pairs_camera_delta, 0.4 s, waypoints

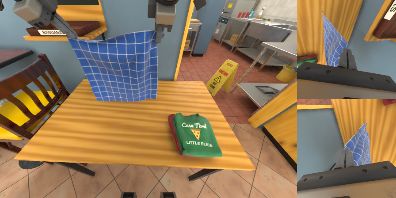R 38 -227 366, -6 25 97, -4 97 -25, 2. L -280 -237 360, 23 23 94, -2 -97 24, 2. Base. Head 0 45. Camera 522, 0 -71 -71

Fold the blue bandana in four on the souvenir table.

R: position x=+1 y=-5 z=-1 rotation rx=-0.5 ry=-0.3 rz=-1.8 grip=-1 | L: position x=-1 y=+4 z=+3 rotation rx=-1.1 ry=-0.1 rz=-3.2 grip=+2 | base forward=+0 left=+0 turn_left=+0.0
